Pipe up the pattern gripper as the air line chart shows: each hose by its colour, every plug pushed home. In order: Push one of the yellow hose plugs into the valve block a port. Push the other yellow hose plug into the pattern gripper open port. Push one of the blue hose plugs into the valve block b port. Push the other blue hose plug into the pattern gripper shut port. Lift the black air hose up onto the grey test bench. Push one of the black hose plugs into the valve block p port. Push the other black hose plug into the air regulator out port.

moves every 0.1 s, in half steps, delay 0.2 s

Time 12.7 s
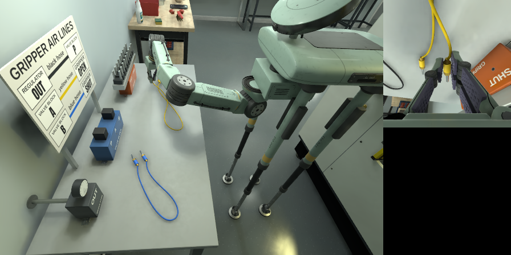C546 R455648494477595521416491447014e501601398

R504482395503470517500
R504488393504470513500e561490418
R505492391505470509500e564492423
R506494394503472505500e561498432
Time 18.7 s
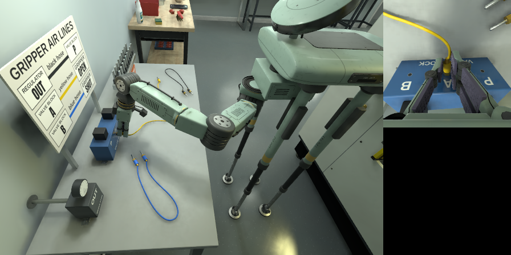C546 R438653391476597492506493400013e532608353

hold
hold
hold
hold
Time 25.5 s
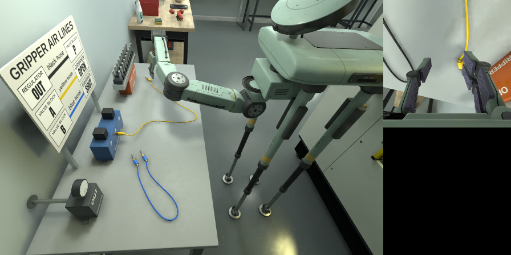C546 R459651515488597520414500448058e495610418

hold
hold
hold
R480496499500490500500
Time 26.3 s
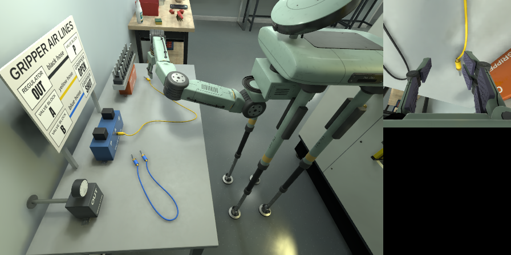C546 R455651515486597520419500442058e494609419

hold
R500500500
hold
hold
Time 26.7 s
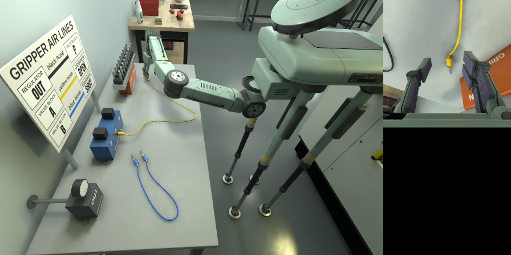C546 R450652515484597518426500432058e494610422

hold
hold
hold
hold
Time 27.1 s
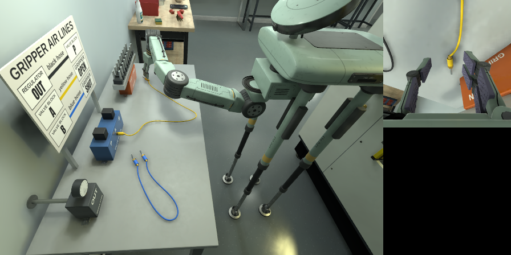C546 R450652515484597518426500432058e494610422

hold
hold
hold
hold
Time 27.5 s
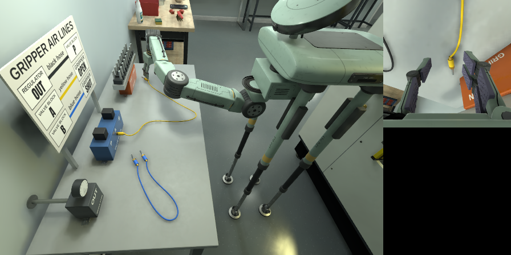C546 R450652515484597518426500432058e494610422

hold
hold
hold
R485496506500492500500e502492512
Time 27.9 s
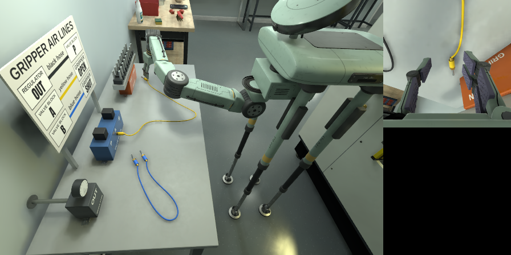C546 R450652515484597518426500432058e494610422

R468494511500482500500e504488527
R463498515500480500500
R467506515500484500500
R480506509500490500500
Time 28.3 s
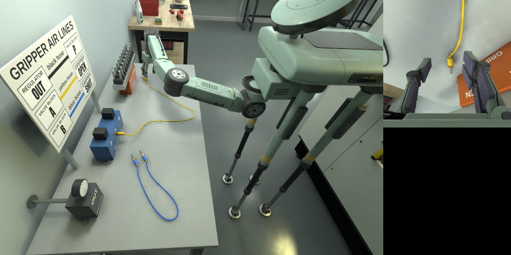C546 R446651516483597517431500428058e495608425

hold
hold
hold
R498500500
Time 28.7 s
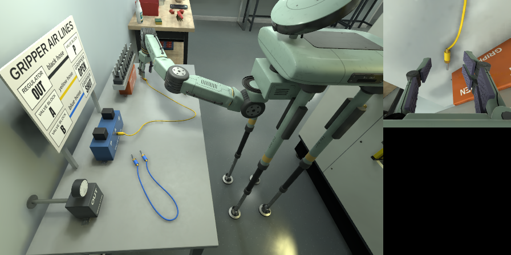C546 R442652518482597515437500422058e495609430

hold
hold
hold
hold
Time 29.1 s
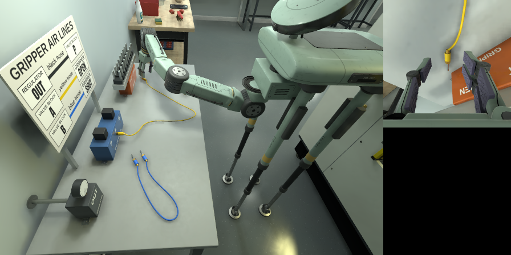C546 R441652518482597515437500423058e495609430

hold
hold
hold
hold
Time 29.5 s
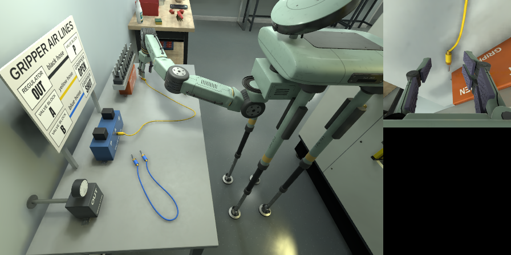C546 R442652518482597515437500423058e495609430

hold
hold
hold
hold
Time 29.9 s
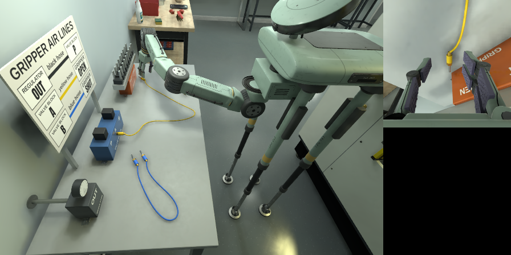C546 R442652518482597515437500423058e495609430

hold
hold
hold
hold
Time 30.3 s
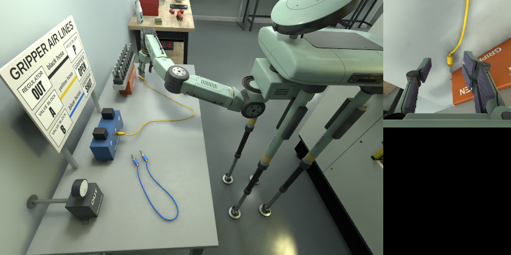C546 R442652518482597515437500423058e495609430

hold
hold
hold
hold
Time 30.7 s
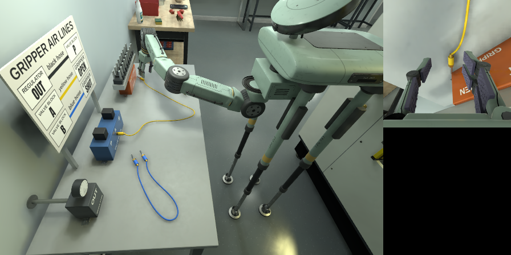C546 R442652518482597515437500423058e495609430

hold
hold
hold
hold
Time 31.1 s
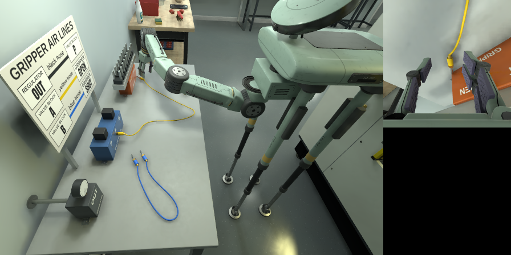C546 R442652518482597515437500423058e495609430

hold
hold
hold
hold
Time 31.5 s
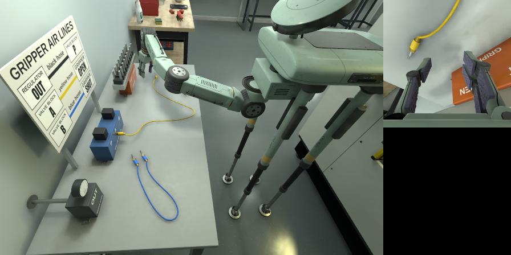C546 R442652518482597515437500423058e495609430

hold
hold
hold
hold
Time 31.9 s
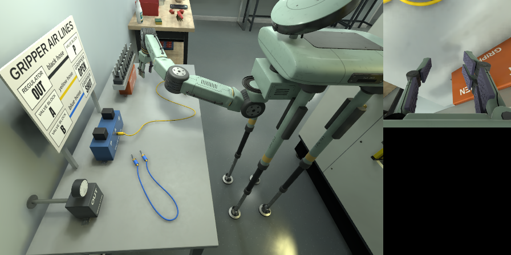C546 R442652518482597515437500423058e495609430

hold
hold
hold
hold
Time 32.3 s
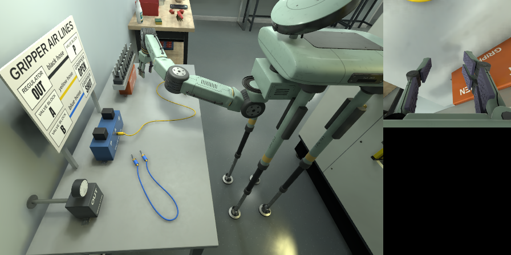C546 R442652518482597515437500423058e495609430

hold
hold
hold
hold
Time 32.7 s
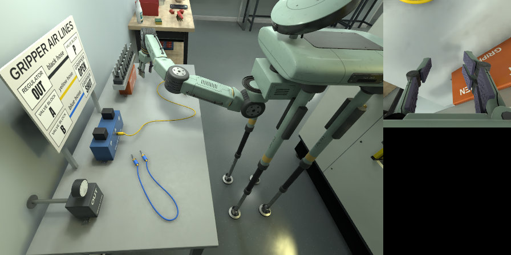C546 R442652518482597515437500423058e495609430

hold
hold
hold
hold
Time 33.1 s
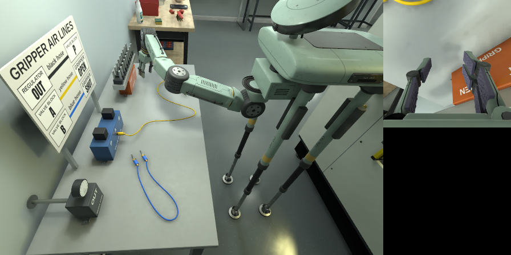C546 R442652518482597515437500423058e495609430

hold
hold
hold
hold
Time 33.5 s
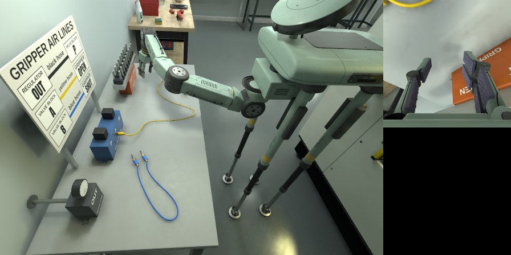C546 R442652518482597515437500423058e495609430

hold
hold
hold
hold
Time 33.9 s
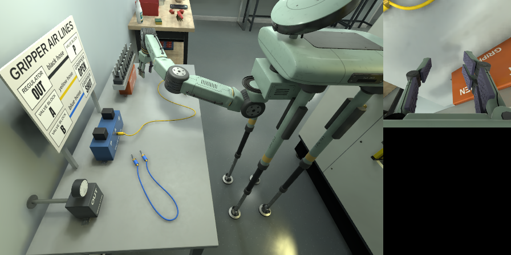C546 R442652518482597515437500423058e495609430

hold
hold
hold
hold
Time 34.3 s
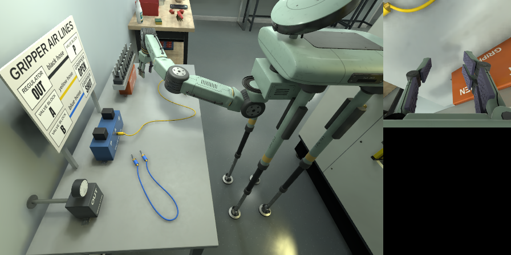C546 R442652518482597515437500423058e495609430

hold
hold
hold
hold
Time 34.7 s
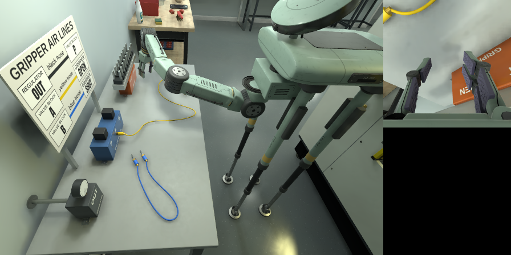C546 R442652518482597515437500423058e495609430

hold
hold
hold
hold
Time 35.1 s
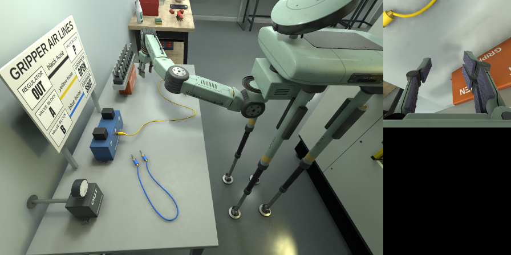C546 R442652518482597515437500423058e495609430

hold
hold
hold
hold
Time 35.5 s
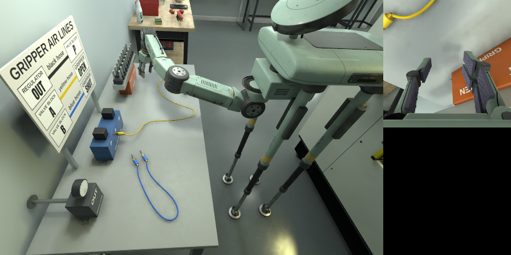C546 R442652518482597515437500423058e495609430

hold
hold
hold
hold
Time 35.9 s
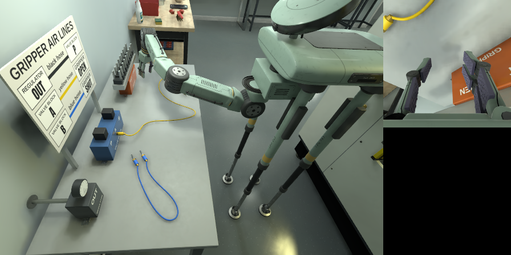C546 R442652518482597515437500423058e495609430

hold
hold
hold
hold
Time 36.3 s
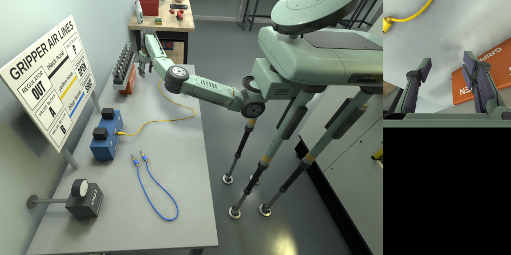C546 R442652518482597515437500423058e495609430

hold
hold
hold
hold
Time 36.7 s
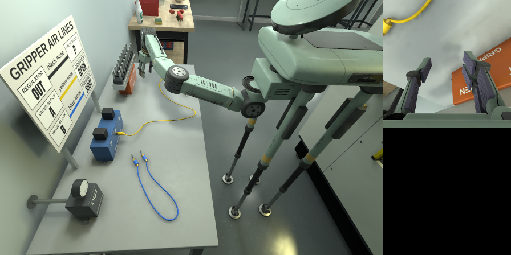C546 R442652518482597515437500423058e495609430

hold
hold
hold
hold
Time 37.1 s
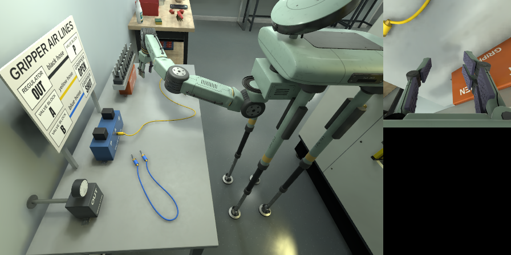C546 R442652518482597515437500423058e495609430

hold
hold
hold
hold
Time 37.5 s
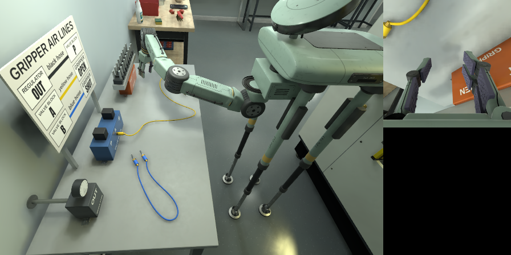C546 R442652518482597515437500423058e495609430

hold
hold
hold
hold
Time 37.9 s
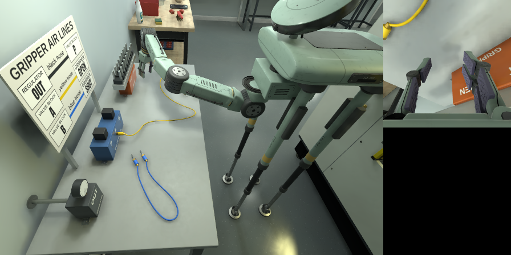C546 R442652518482597515437500423058e495609430

hold
hold
hold
hold
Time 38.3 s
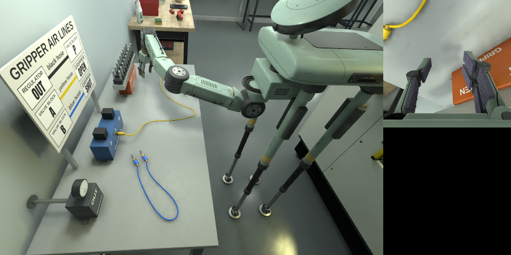C546 R442652518482597515437500423058e495609430

hold
hold
hold
hold
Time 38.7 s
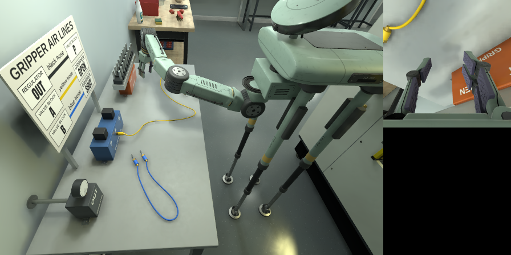C546 R442652518482597515437500423058e495609430

hold
hold
hold
hold
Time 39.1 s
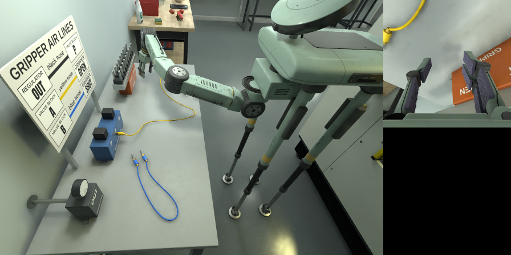C546 R442652518482597515437500423058e495609430

hold
hold
hold
hold
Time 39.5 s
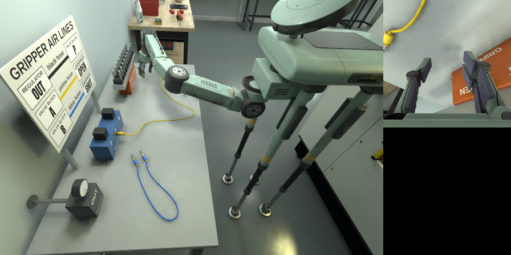C546 R442652518482597515437500423058e495609430

hold
hold
hold
hold
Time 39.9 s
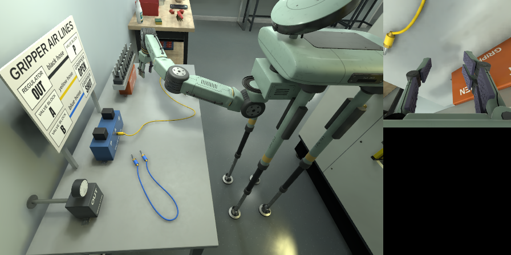C546 R442652518482597515437500423058e495609430

hold
hold
hold
hold
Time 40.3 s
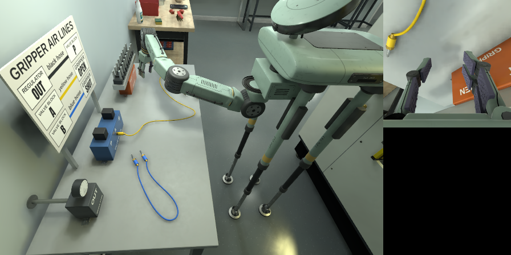C546 R442652518482597515437500423058e495609430

hold
hold
hold
hold
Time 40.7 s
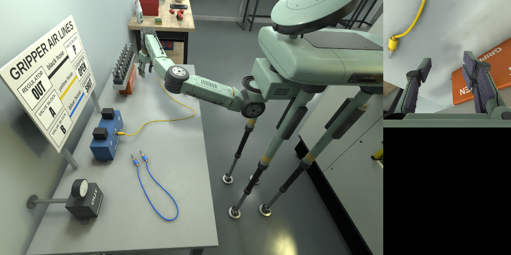C546 R442652518482597515437500423058e495609430

hold
hold
hold
hold
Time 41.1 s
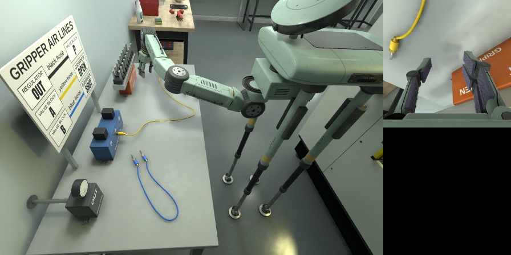C546 R442652518482597515437500423058e495609430

hold
hold
hold
hold
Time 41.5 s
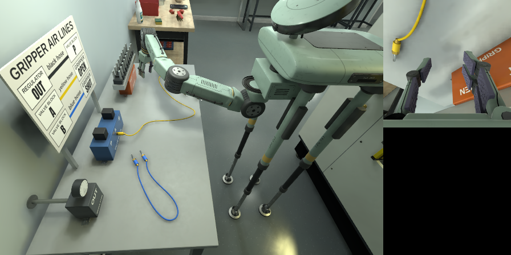C546 R442652518482597515437500423058e495609430

hold
hold
hold
hold
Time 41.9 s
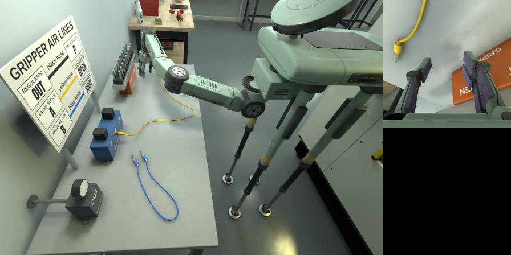C546 R442652518482597515437500423058e495609430

hold
hold
hold
hold
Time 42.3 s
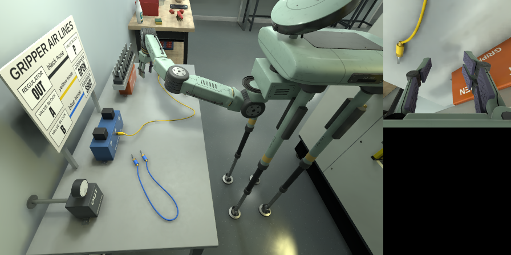C546 R442652518482597515437500423058e495609430

hold
hold
hold
hold
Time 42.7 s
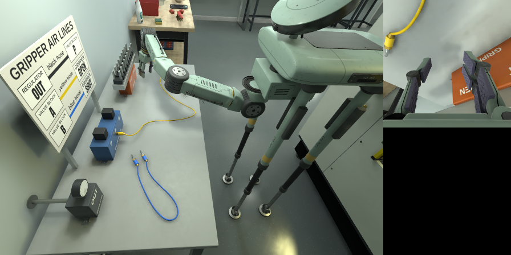C546 R442652518482597515437500423058e495609430

hold
hold
hold
hold
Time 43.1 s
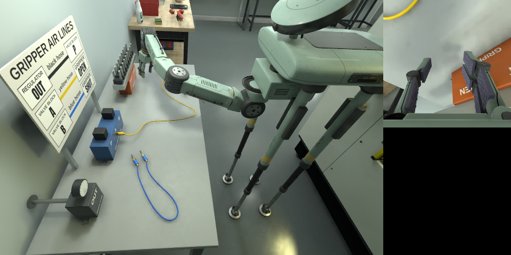C546 R442652518482597515437500423058e495609430

hold
hold
hold
hold
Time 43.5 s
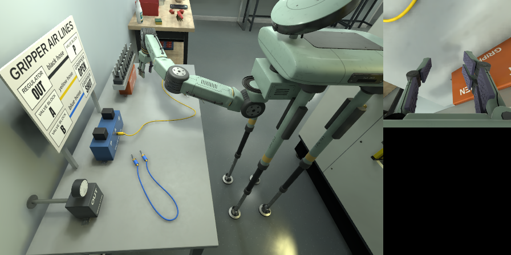C546 R442652518482597515437500423058e495609430

hold
hold
R504482503500502502500
R509466507502506502500
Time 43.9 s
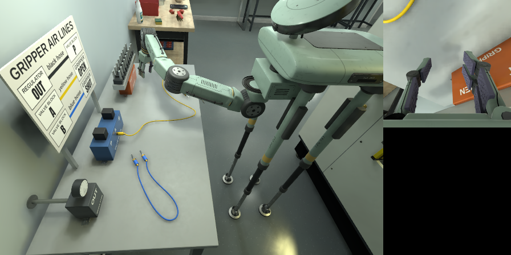C546 R442652518482597515437500423058e495609430

R526456518503516505500
R543458533503526509500
R563476548501534506500e505484509
R574502556498536500500e503496521
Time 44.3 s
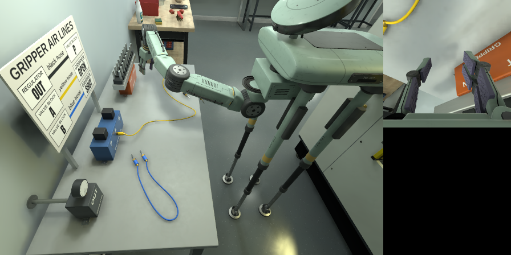C546 R444646520481597518432500426058e495607430

R563528550497534495500e498514528
R546540542497528493500e495524530
R522540526497516493500e497522522
R508530513499508496500
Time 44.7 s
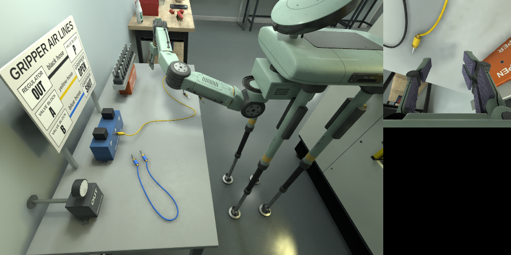C546 R459646532485597522415499448058e495607435

R501516506
hold
hold
R500500498
